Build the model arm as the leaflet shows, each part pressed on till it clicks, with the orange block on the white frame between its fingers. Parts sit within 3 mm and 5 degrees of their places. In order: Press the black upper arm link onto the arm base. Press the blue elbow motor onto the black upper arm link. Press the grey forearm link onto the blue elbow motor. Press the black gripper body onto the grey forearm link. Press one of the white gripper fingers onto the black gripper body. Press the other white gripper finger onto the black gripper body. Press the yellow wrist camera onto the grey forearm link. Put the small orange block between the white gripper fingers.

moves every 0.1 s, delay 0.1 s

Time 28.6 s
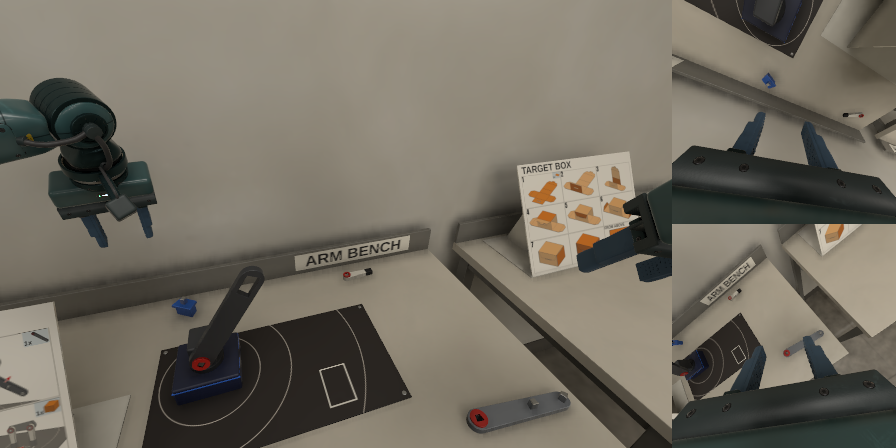C530 R572555317497582557599510489053e629550256 L411572359476593528417495444052e383529282 E500530

L504534520503481503500
L504534520503481503500
L504535520503482503500
L503536520504482503500
L504536521504482503500e531516523
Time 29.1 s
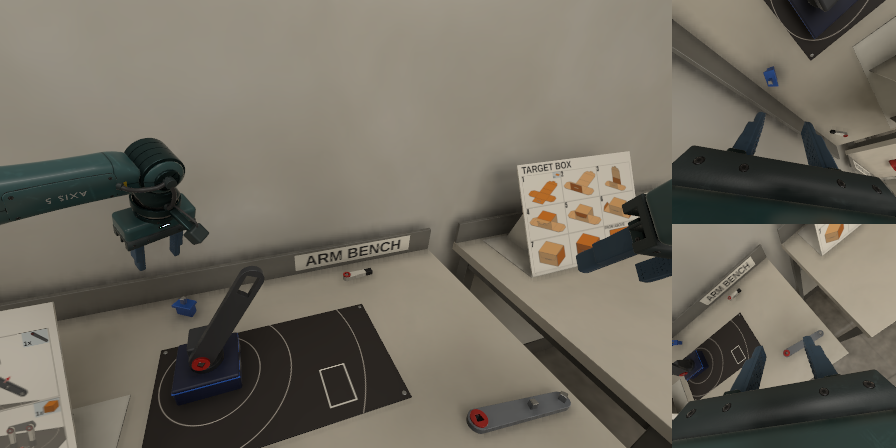C530 R572555317498582557599510489053e629550256 L412591370462590522442495419052e394535294 E500530

L503537520504482504500e534519522
L503536518505484504500e532521518
L501533515504486504500
L499529511503490503500
L497526506502495501500
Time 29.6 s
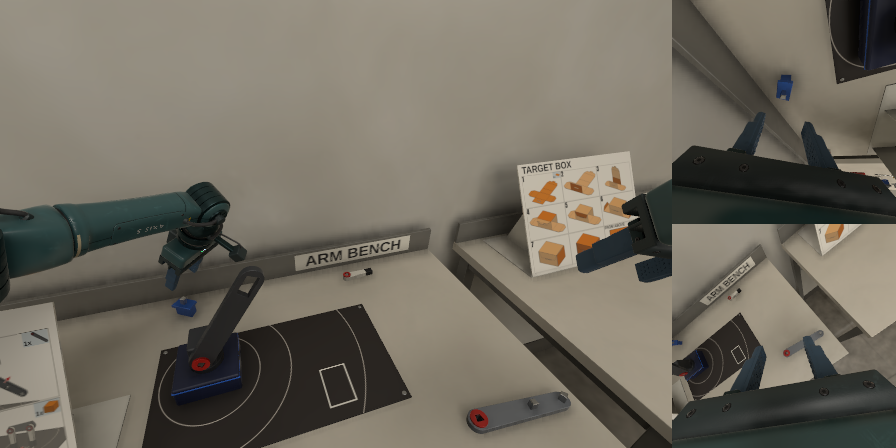C530 R572555317498582557599510489053e629550256 L413610380450585514470499404052e412546305 E500530

L496519503
hold
L500502500
hold
hold
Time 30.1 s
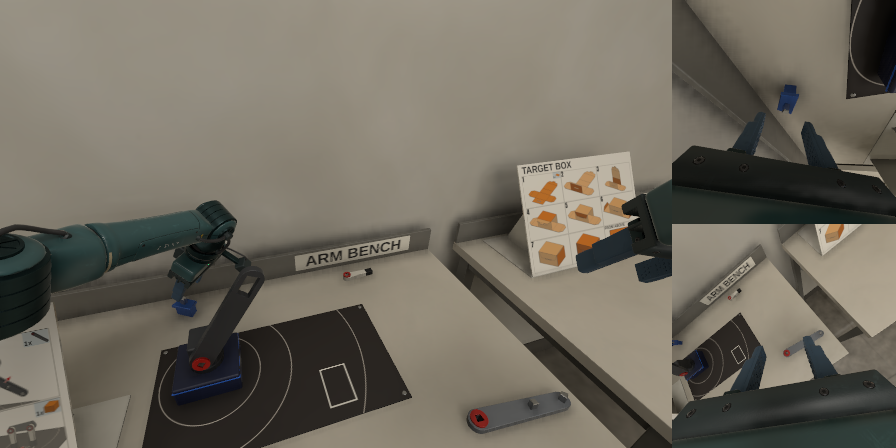C530 R572555317498582557599510489053e629550256 L412618382448585514475500403052e416552307 E500530

L494508501
L488516502500500501500
R500500500 L489520502
L493519501500500501500
L495515501
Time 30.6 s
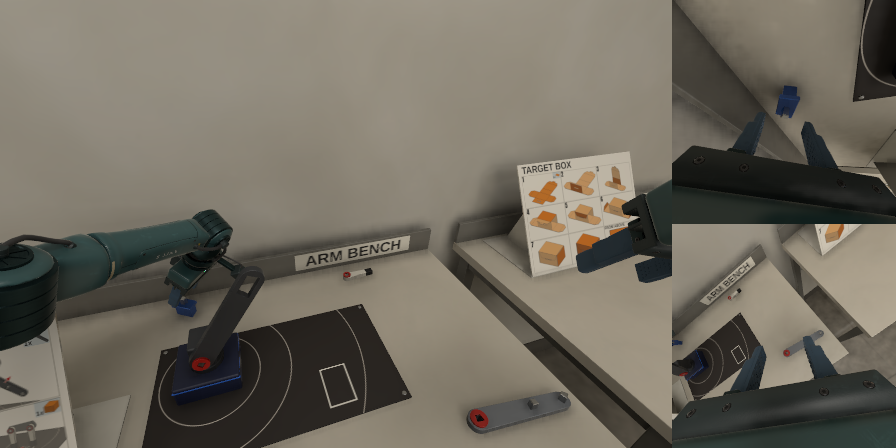C530 R572555317498582557599510489053e629550256 L408624382448584514475500403052e417555306 E500530

L497511501
L499506500
L500502500
hold
L500500500500500500460
